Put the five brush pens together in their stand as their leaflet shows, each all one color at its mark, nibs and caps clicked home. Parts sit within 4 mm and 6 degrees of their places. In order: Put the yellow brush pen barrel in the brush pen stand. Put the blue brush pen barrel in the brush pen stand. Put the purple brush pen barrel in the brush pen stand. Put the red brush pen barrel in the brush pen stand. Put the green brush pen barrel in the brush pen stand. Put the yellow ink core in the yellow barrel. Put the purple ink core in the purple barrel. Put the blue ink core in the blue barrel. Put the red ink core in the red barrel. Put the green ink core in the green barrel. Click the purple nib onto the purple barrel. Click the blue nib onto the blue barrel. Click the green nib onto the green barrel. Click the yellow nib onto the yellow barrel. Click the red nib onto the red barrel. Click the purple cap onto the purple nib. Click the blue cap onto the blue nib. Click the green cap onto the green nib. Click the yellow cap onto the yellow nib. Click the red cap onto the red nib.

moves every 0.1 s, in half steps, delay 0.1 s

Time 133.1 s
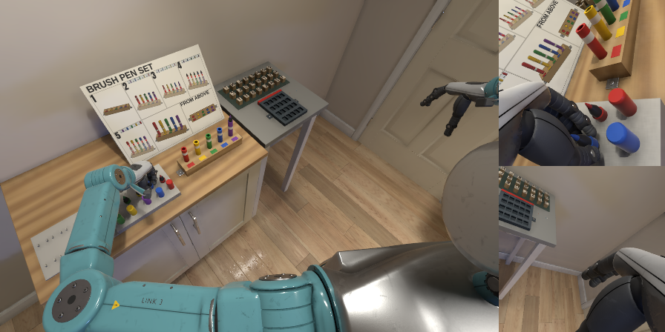C555 R638605377500600500488500599096t515488623i521606624m504606625e686607324 L427670349500600499493499400010t515466624i524441626m506440625e443608259

L548422545
L563438560503500499500
L573448570t501488496i498507498m500507497
L575452571
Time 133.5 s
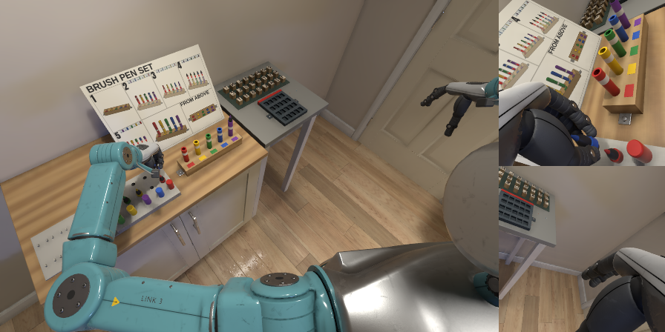C555 R638605377500600501488499599096t515488623i521606624m504606625e686607324 L436654358500600500493500400010t515466624i525442625m506440625e444608264

L578464573
L582478575
L582490578502500501500
L582496578503500499500
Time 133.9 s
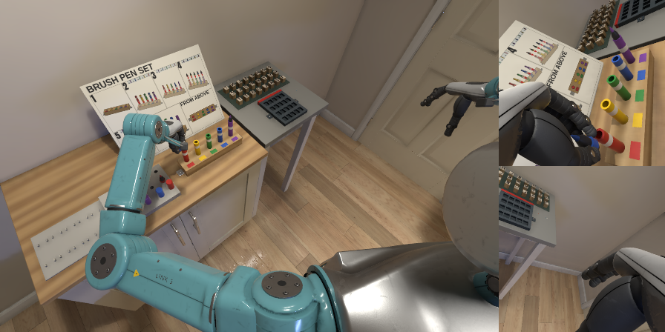C555 R638605377500600501488499599096t515488623i521606624m504606625e686607324 L453646374500600500493500400011t515466624i524442626m507440625e449615280

L584498579503500499500
L582500578
L583504576t502486495m499507497
L577506571t502484495i498508497m499508497
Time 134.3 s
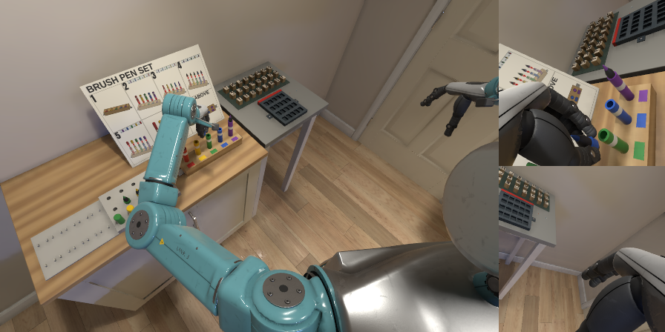C555 R638605377500600501488499599096t515488623i521606624m504606625e686607324 L470646390500600501493501400011t515466624i524442626m507440625e460618297

L550504546t502482494i498509497m499509496
Lt502481494
L500500500503500499500
Li498510496
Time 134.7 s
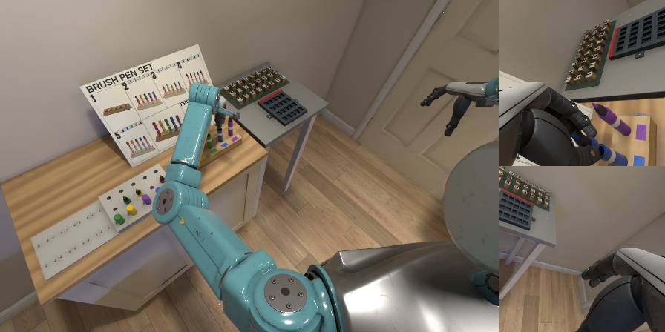C555 R638606377500600500488500599096t515488623i521606624m504606625e686607324 L481646401500600501493501400010t515466624i524442626m506440625e469617307

hold
L500506500
L498510499t502485494i498508497m500508496
L498512499501500498500t502488496i498507498m500507497
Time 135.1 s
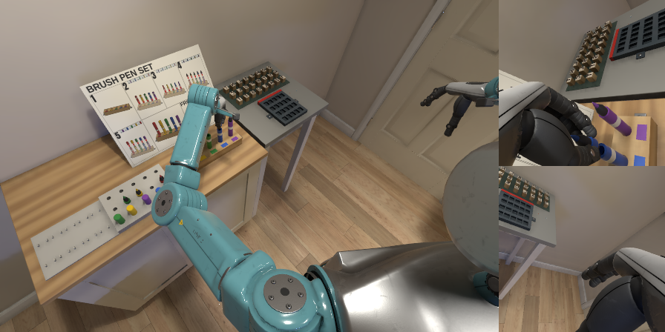C555 R638605377500600500488499599096t515488623i521606624m504606625e686607324 L481647400500600502493502400010t515466624i524442625m506440625e468618307

L499512502
L499512502
L500512500t501487496
L500512500
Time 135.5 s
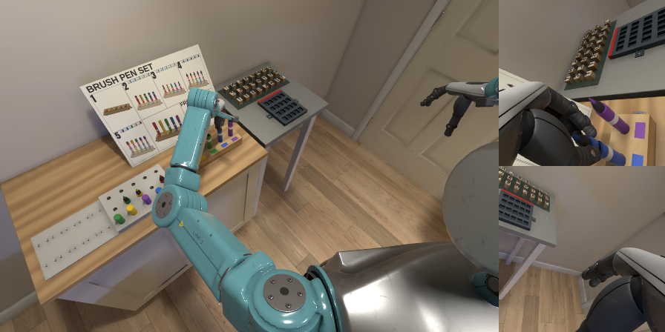C555 R638605377500600500488499599096t515488623i521606624m504606625e686607324 L481649401501600502493503400010t516466624i524442626m506440625e468619306

L500512500
L500512500
L500512500
L500514500t501486495e497498496
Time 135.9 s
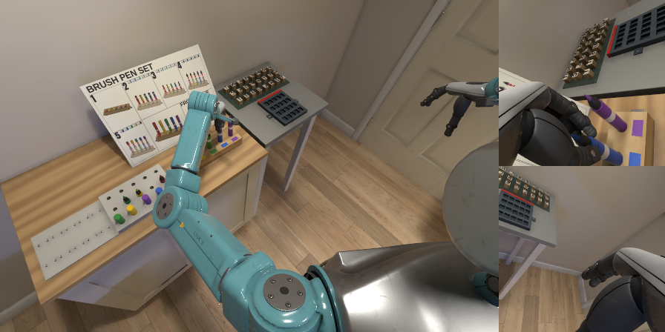C555 R638605377500600501488499599096t515488623i521606624m504606625e686607324 L481651401501600503493503400010t516466624i524442626m506440625e469620306

L500518500t501484495i498509497m500508497
L500500500t502483494i498510496
L498500499t502482493m500509496
hold
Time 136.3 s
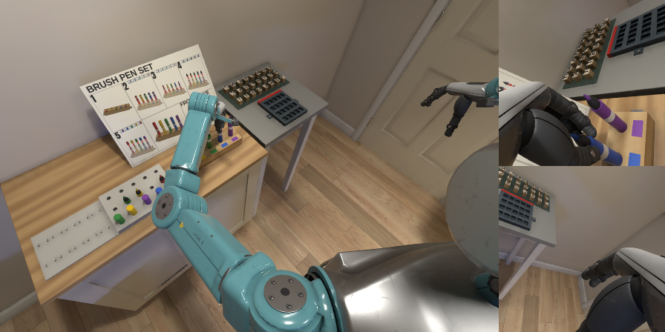C555 R638605376500600501488499599096t515488623i521606624m504606625e686607324 L481652401501600503493503400010t516466624i524442626m506440625e468619306

hold
L501502498
hold
L500500500t501486495i498507497m499507497
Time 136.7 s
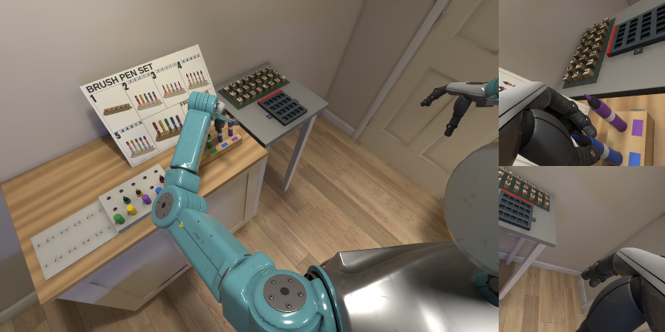C555 R638605376500600501488499599096t515488623i521606624m504606625e686607324 L481652401501600503493503400010t516466624i524442625m507440625e468619306

L498494499
L500488500t501487497i498507498m499506498
L500488500
hold
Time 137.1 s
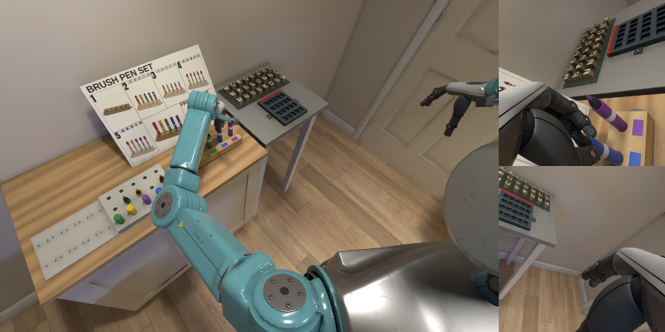C555 R638605377500600500488499599096t515488623i521606624m504606625e686607324 L481651400501600502493502400010t516466624i524442625m506440625e468619306

L500498500t501487496
hold
L500500500t501490497i499506498m500505498
L500506500t500497499i500502499m500502499
L500512500t500501500i500499500m500499500
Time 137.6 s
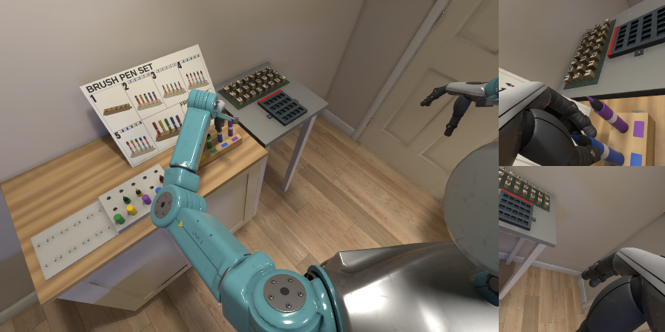C555 R638605377500600501488499599096t515488623i521606624m504606625e686607324 L481650400501600503493503400010t515466624i524442626m506440625e468619306

Lt500501500i500498500
Lt500501500i499498500m500498500
Lt500502500i500498500m500497500
L500492500t500506500i500493500m500494500
L497460498
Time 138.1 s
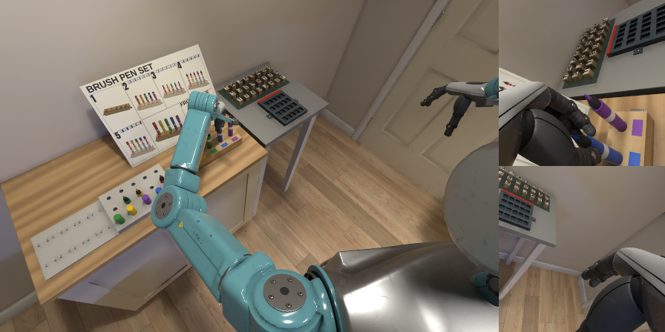C555 R638605377500600500488499599096t515488623i521606624m504606625e686607324 L481652400501600503493503400015t515468625i524439626m506437626e468619306

L489432491t500503500m501498500
L464440466
L436470439
L420500426497500501500
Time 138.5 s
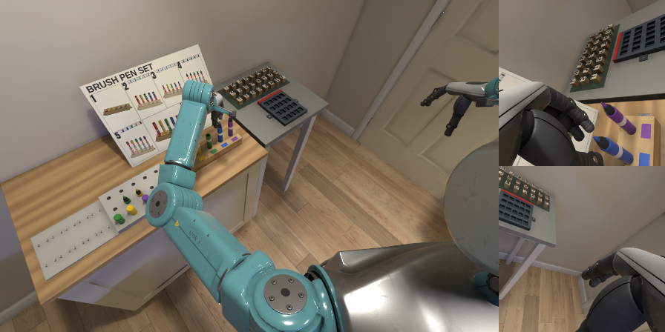C555 R638605377500600500488499599096t515488623i521606624m504606625e686607324 L478641397501600503493503400025t515473625i524433626m506433626e465615304

L417516424
L418524425
L418524425
L418524425
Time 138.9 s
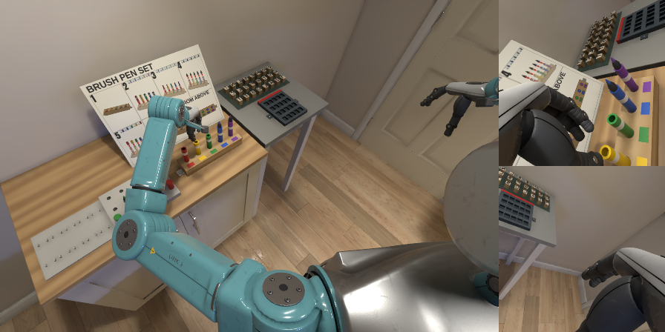C555 R638605377500600500488499599096t515488623i521606624m504606625e686607324 L462642383501600502494502400025t515473625i524433626m507433626e453616288

L418526425
L417528426497500501500
L418528425
L418528425i499501500
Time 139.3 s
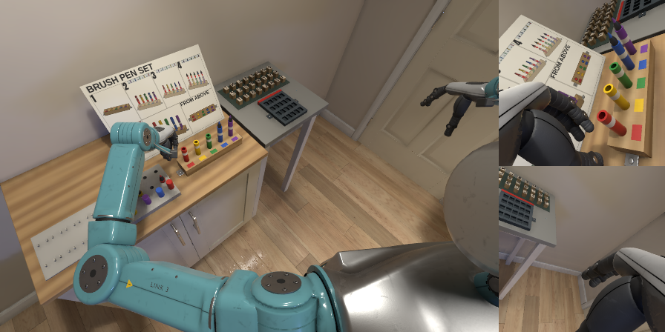C555 R638605377500600500488499599096t515488623i521606624m504606625e686607324 L443649365500600501493501400025t515473625i524433626m507433626e446612270

L418528425
L420530426
L420530426
L420528426497500501500
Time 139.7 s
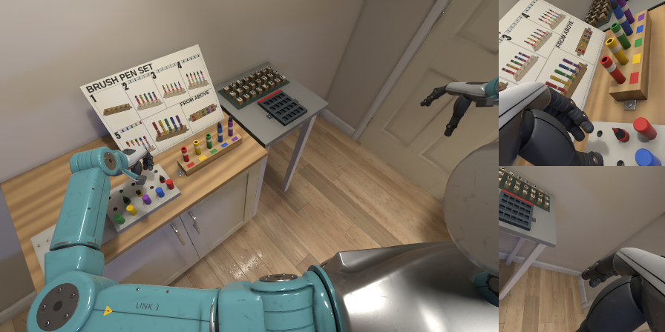C555 R638605377500600501488499599096t515488623i521606624m504606625e686607324 L425655349500600501493501400025t515473625i523434626m507433626e442601257

L424526430
L453516458
L484506484
L499500497
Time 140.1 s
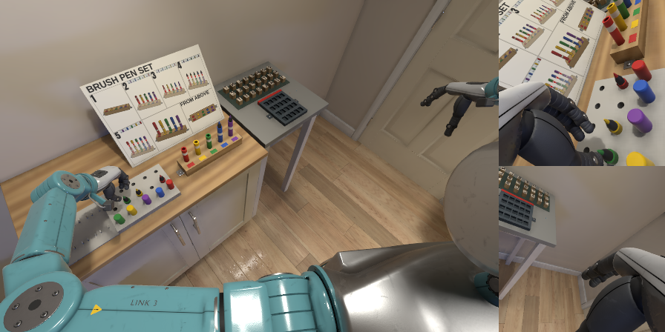C555 R638605377500600501488499599096t515488623i521606624m504606625e686607324 L411660336500600500493500400025t515473625i523434626m507433626e441590254

hold
L502502501
L502514501
L502528501
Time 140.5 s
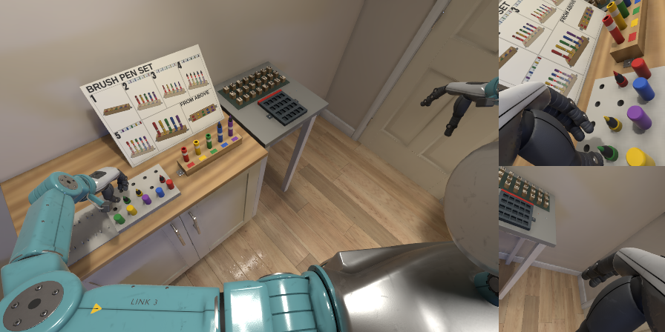C555 R638605377500600500488499599096t515488623i521606624m504606625e686607324 L410660335500600500493500400025t515473625i523434626m507433626e441590254

L502534501
L502538501
L500538500
L500538500t500496500i500504500m500503500
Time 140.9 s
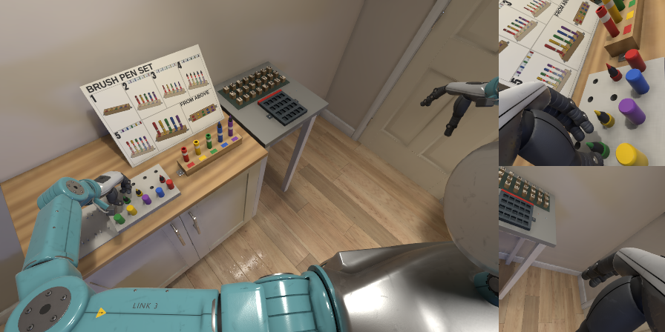C555 R638605377500600500488499599096t515488623i521606624m504606625e686607324 L411667336500600500493500400025t515473625i523434626m507433626e442598253

L500526500t500494500i500506500m500506500
L500514500i500506500
L500504500t500495500i500507500m500506500
Lt500499500i500507500m500506500
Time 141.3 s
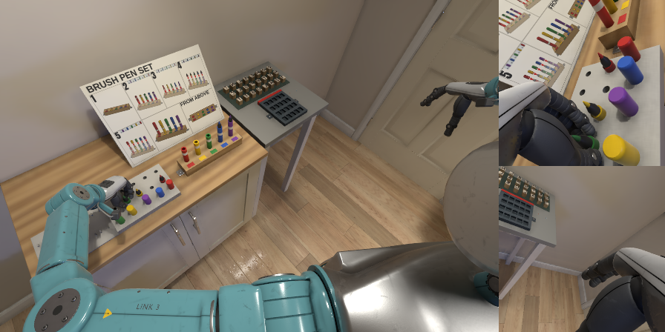C555 R638605377500600500488499599096t515488623i521606624m504606625e686607324 L411672336500600500493500400017t515469625i523438626m507437626e442604254

Lt500496499i500503499m500502499
Lt501487496i499505497m499504497
Lt502479493i498507496m499507496
Lt502479492i498509496m499508496
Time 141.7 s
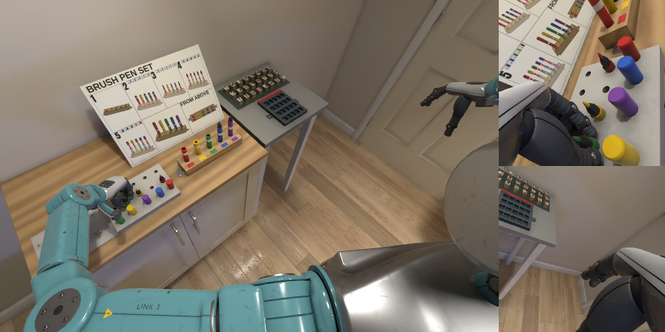C555 R638605377500600500488499599096t515488623i521606624m504606625e686607324 L411672336500600500493500400012t515468625i524442626m506440625e442604254

L500498500i498510497m500509496
L500486500
L501468503t502482494m500510496
L509442509
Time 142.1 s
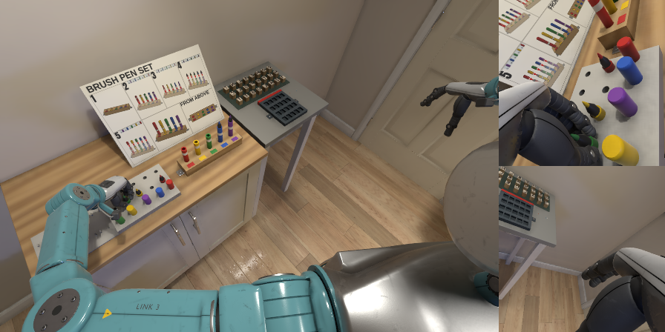C555 R638605377500600500488500599096t515488623i521606624m504606625e686607324 L411672336500600500493500400010t515466624i524441626m506440625e442603254

L524426523
L547434542
L565452559
L574466569501500498500
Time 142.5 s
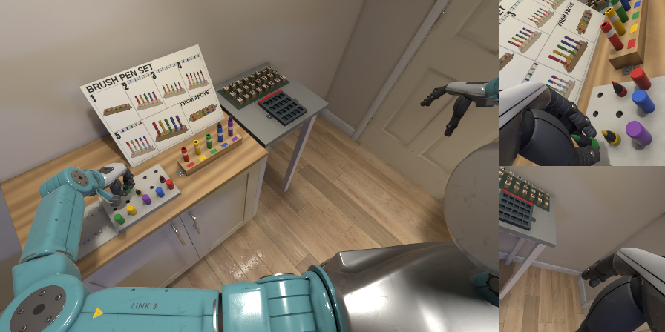C555 R638605377500600501488499599096t515488623i521606624m504606625e686607324 L416658341500600500493500400010t515466624i524442626m507440625e441594254

L574470573
L576470572
L578470573502500501500
L578472573
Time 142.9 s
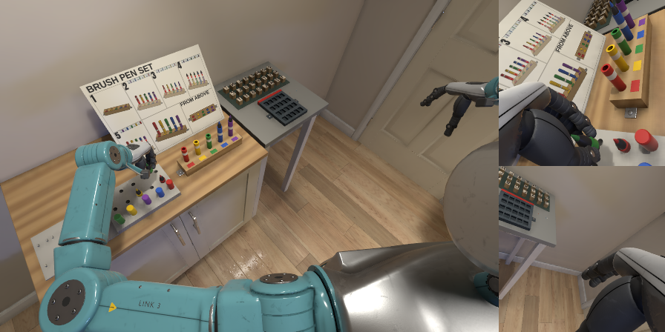C555 R638605377500600500488500599096t515488623i521606624m504606625e686607324 L432651355500600500493500400010t515466624i524442626m507440625e443607262

L576474572
L576480572503502499500
L578490573
L580496574
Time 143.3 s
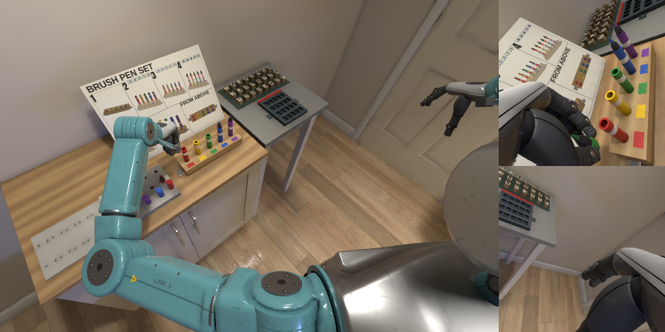C555 R638605377500600501488499599096t515488623i521606624m504606625e686607324 L446646369500600501493501400010t515466624i524442626m507440625e449615277

L580500574
L580502574t503481493
L575504567
L547504542
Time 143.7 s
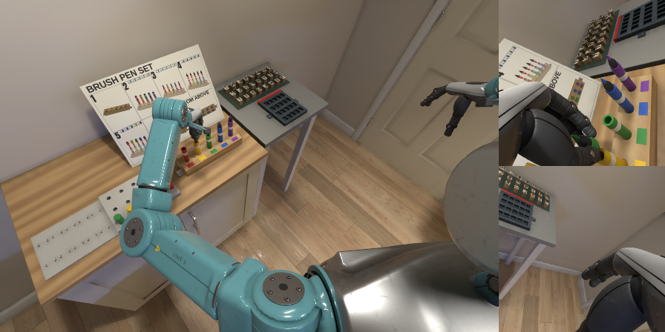C555 R638605377500600501488499599096t515488623i521606624m504606625e686607324 L466646387501600501493501400010t515466624i524442626m507440625e458618294

hold
L500500500
hold
hold
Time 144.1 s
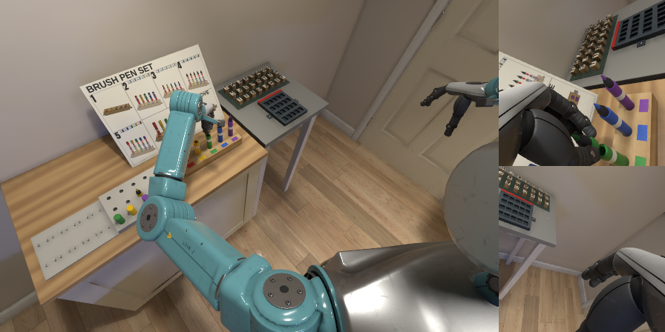C555 R638605377500600500488499599096t515488623i521606624m504606625e686607324 L472646393500600501493501400010t515466624i524442626m507440625e462619299

L500506500503500499500
L498510499
L498512499502498497500
L498512499
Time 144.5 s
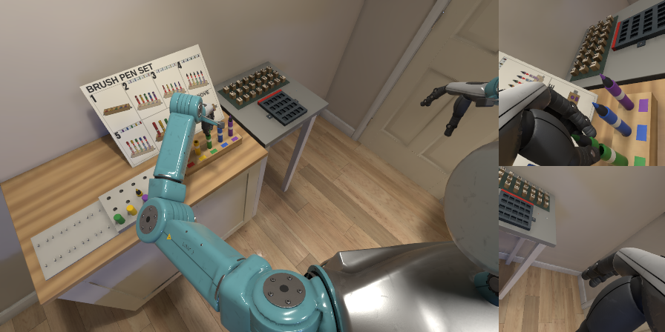C555 R638605377500600500488499599096t515488623i521606624m504606625e686607324 L472647392501600503493503400010t515466624i524442626m507440625e462619299

L498512499
L500512500
L500512500
L500512500
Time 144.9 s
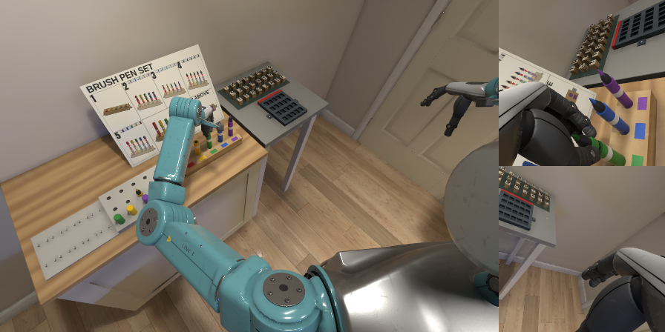C555 R638605377500600500488499599096t515488623i521606624m504606625e686607324 L471650392502600503494503400010t515466624i524442626m507440625e462621298

L500512500
L500512500
L500512500
L500516500
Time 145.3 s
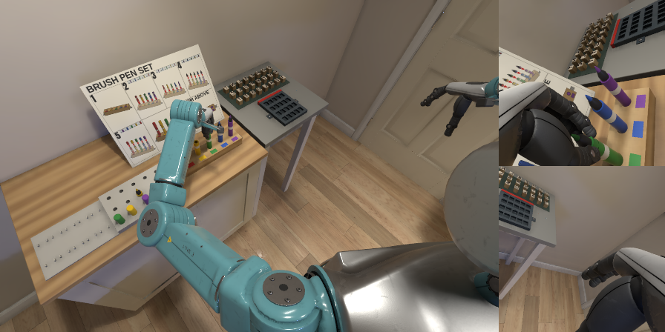C555 R638605376500600501488499599096t515488623i521606624m504606625e686607324 L471652393502600504494504400010t515466624i524442626m507440625e462621297

L500520500
L500500500
hold
hold
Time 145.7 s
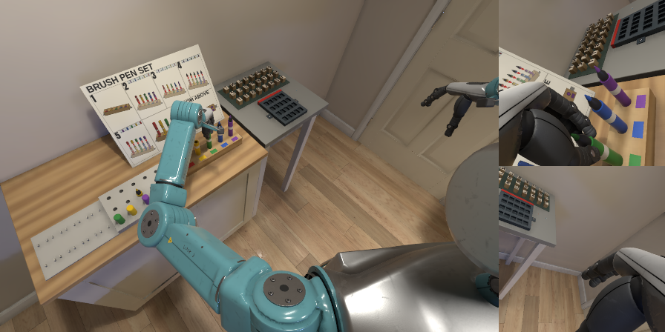C555 R638605376500600501488499599096t515488623i521606624m504606625e686607324 L472652393502600504494504400010t515466624i524442626m507440625e462621297

hold
hold
hold
L500494500
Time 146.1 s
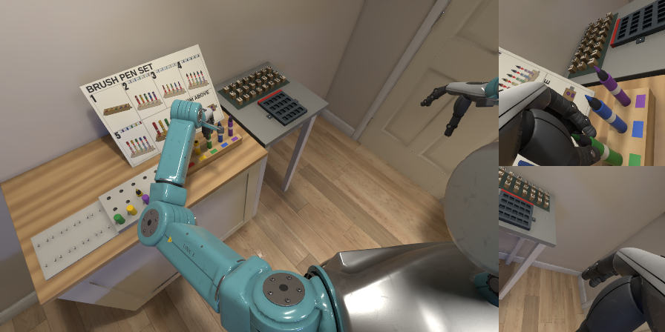C555 R638605377500600501488499599096t515488623i521606624m504606625e686607324 L471652393502600503494503400010t515466624i524442626m507440625e462621298

L501488498
L500488500
hold
hold
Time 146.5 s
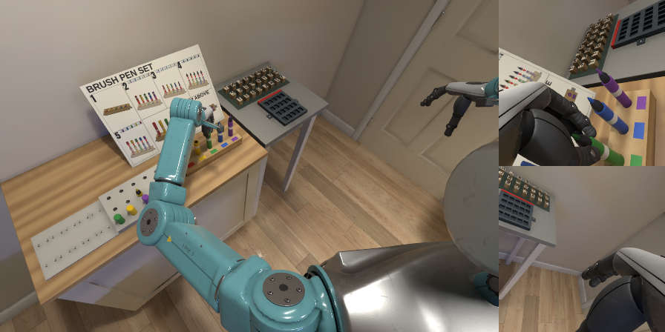C555 R638605377500600500488499599096t515488623i521606624m504606625e686607324 L472650392502600503494503400010t515466624i524442626m507440625e462621298

hold
L500506500t501491497i499505498m500505498
L500512500t500501500i500501500m500501500
Li500499500m500499500
Lt500501500i500498500m500498500
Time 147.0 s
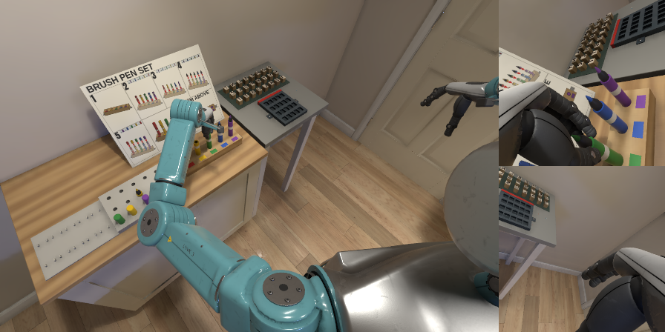C555 R638605377500600501488499599096t515488623i521606624m504606625e686607324 L472651393502600503494503400013t515468624i524441626m507440626e462621298

Lt500501500i500497500m500497500
L498494499t500502500i500497500m500497500
L499464497t500505500i500493500m500494500
L494436494t500504500m500496500
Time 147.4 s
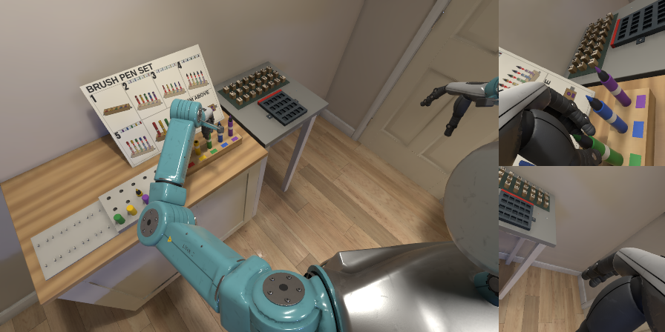C555 R638605377500600500488499599096t515488623i521606624m504606625e686607324 L471650392502600503494503400018t515470624i524438626m507436626e462621298

L472440473i500496500
L446464449
L430494436497502501500
L427516434
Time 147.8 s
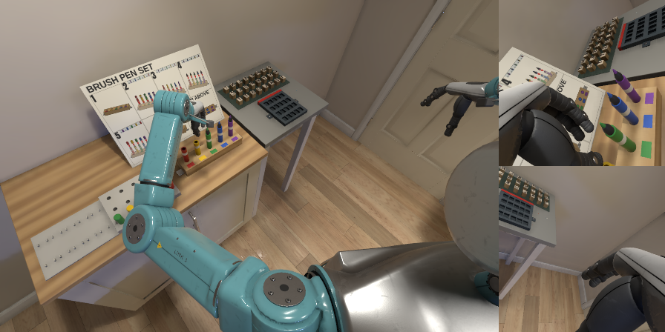C555 R638605377500600500488499599096t515488623i521606624m504606625e686607324 L464640385502600503493503400025t515473624i524433626m507433626e457617294

L428530432i500501499
L430534433
L430534433497500501500
L429532435
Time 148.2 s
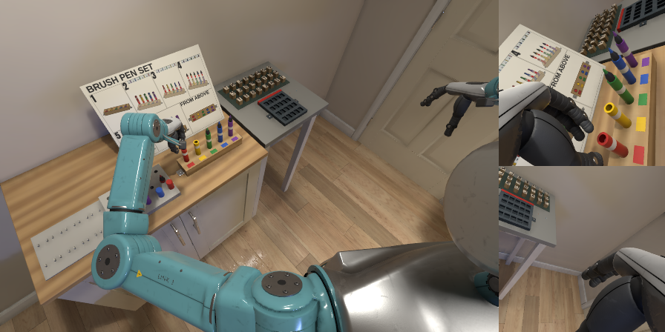C555 R638605377500600500488499599096t515488623i521606624m504606625e686607324 L448646371501600502493502400025t515473624i524434625m507433626e449616278

L429532435
L428534432
L428534432497500501500
L430532433e486458451
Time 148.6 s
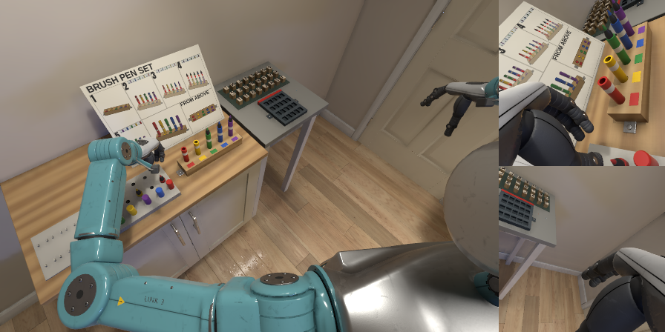C555 R638605377500600500488499599096t515488623i521606624m504606625e686607324 L435652358501600501493501400025t515473624i524434625m507433626e445611264

L430532433
L434530438499500502500
L459520463
L484508487
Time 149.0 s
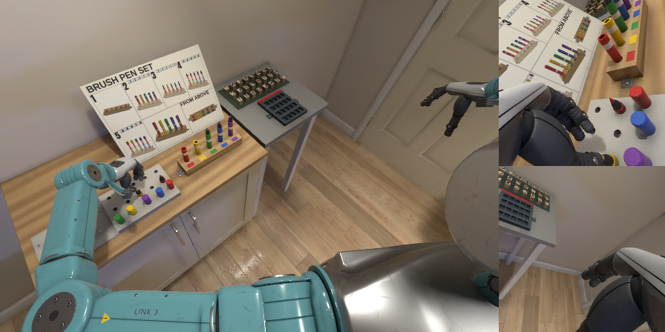C555 R638605376500600501488499599096t515488623i521606624m504606625e686607324 L419660343500600500493500400025t515473624i524434625m507433626e442603255

hold
hold
hold
hold
L503512499
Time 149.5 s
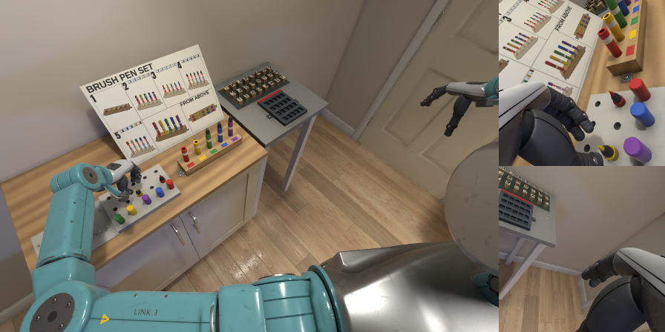C555 R638605377500600500488499599096t515488623i521606624m504606625e686607324 L418660342500600500493500400025t515473624i524434625m507433626e442602254

L504526500
L503536499498498499500
L500538500
L500540500500500500500
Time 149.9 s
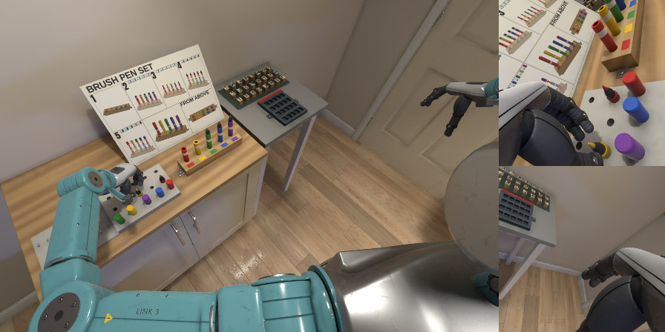C555 R638605377500600501488499599096t515488623i521606624m504606625e686607324 L419665342500600500493500400025t515473624i524434625m507433626e443605254

L500538500t500498500i500501500m500504499
L500524500t500495500i500503500m500506499
L500512500m500505500
Lt500496500i500504500m500504500
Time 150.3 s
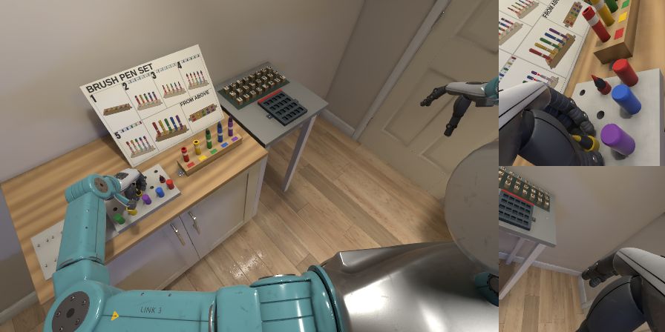C555 R638605377500600500488499599096t515488623i521606624m504606625e686607324 L419672342500600500493500400019t515470624i524436625m507437625e444611255

L500502500t500496500i500504500m500505500
Lt500498500m499500500
Lt500501500i500504500m500499500
hold
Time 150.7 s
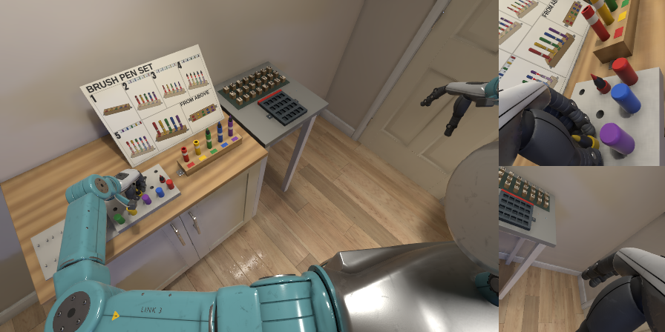C555 R638605377500600501488499599096t515488623i521606624m504606625e686607324 L419672342500600500493500400014t515468625i524439625m506439626e444611255

Lt500496499i499500500m500503499
L500498500t501488497i499502499m499506498
L500486500t501489497
L502468501t501490497i499505498m500505498
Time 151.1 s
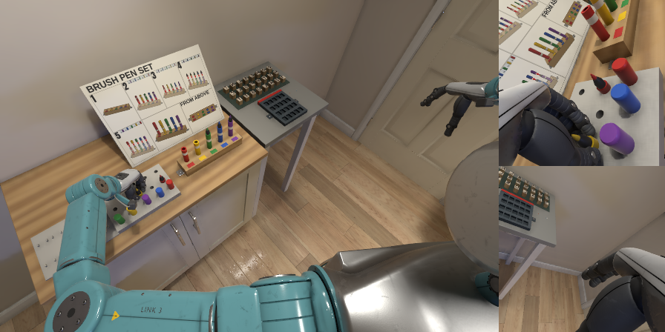C555 R638605377500600500488499599096t515488623i521606624m504606625e686607324 L419672342500600500493500400012t515467624i524440625m506440625e444611255

L512446511t501489497i499506498m500506498
L528430527t501488496i499507498m500507497
L547434547t501487496
L563448563
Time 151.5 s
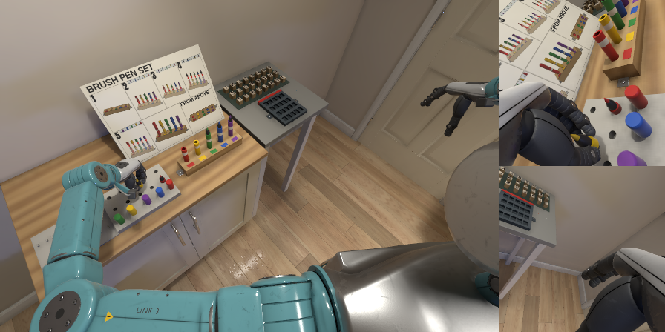C555 R638605376500600501488499599096t515488623i521606624m504606625e686607324 L421662345500600500493500400011t515466624i524440625m506440625e443605255

L571456570503500499500t500487496
L573458570
L573460570
L574464573
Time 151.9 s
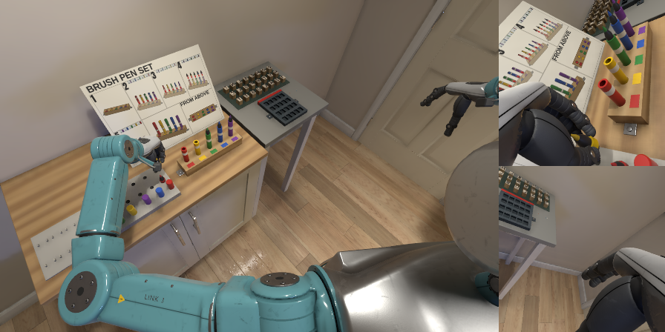C555 R638605377500600501488499599096t515488623i521606624m504606625e686607324 L438651361500600501493501400011t515466624i524441625m506440625e445611265

L575474574502500501500
L577484575t501486496m500508497
L577496575503500499500
L573502570
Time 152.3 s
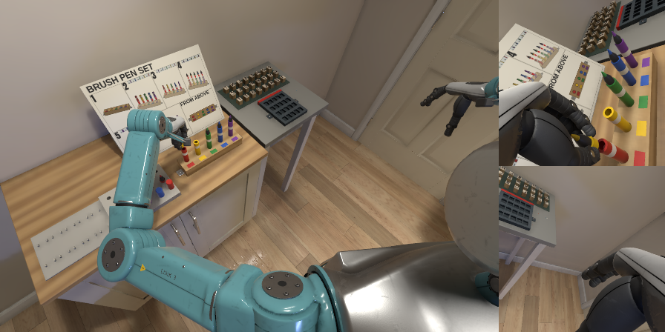C555 R638605377500600501488499599096t515488623i521606624m504606625e686607324 L454646377500600501493501400011t515466624i524441625m507440625e451616281

L546504544t501485495
L516502516502500501500i499507498m499509496
hold
L499500497t501484495i498507497
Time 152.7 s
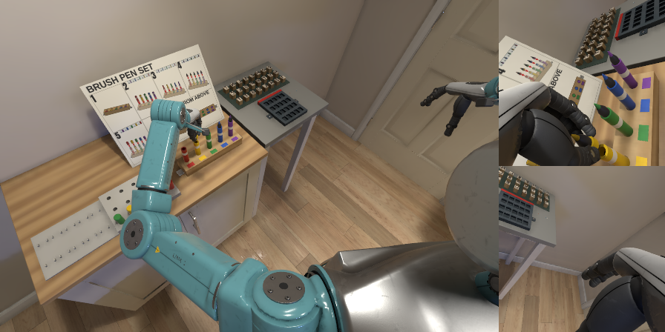C555 R638605377500600500488499599096t515488623i521606624m504606625e686607324 L462646385500600502493502400011t515466624i524441625m506440625e457618291

Lt501484494
L500506500t502483494
L498510499501500498500m500510496
L499512497502500497500i499508497
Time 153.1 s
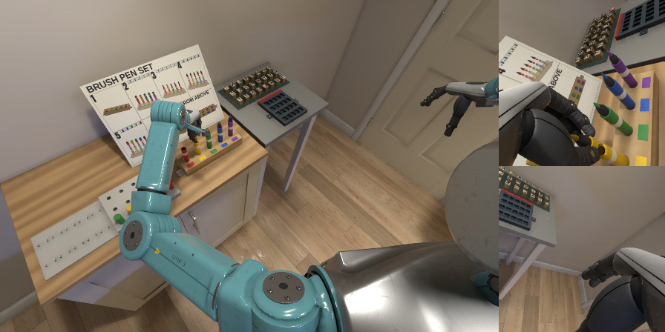C555 R638605377500600500488499599096t515488623i521606624m504606625e686607324 L462647385500600502493502400010t515466624i523441625m506440625e456619291

L499512497t501483494
L500512500
L500512500
L500512500
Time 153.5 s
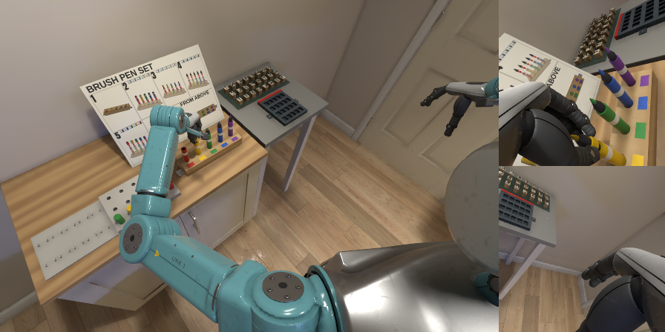C555 R638605377500600500488499599096t515488623i521606624m504606625e686607324 L462650384502600503493503400010t515466624i524441625m507440625e456620289

L500512500
L500512500
L500512500
L500514500
